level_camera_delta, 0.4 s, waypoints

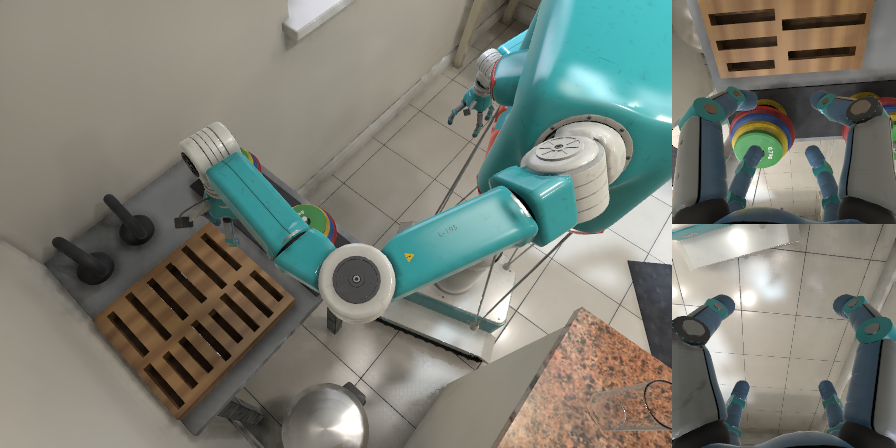R 449 1002 921, 0 100 0, -16 0 99, 109, tips 0 -61 123, 61 0 123, 0 62 124, -61 0 123. L -175 699 376, -1 100 0, -100 -1 1, 66, tips 0 39 123, 39 0 123, 0 -40 123, -40 0 123. Base. Camera 1670, 2 88 47, 100 -2 0

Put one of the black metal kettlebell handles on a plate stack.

R498500501500500500499t500500500i500500500m500500500r500500500 L498502500500500500500t500500500i500500500m500500500r500500500 B589500508
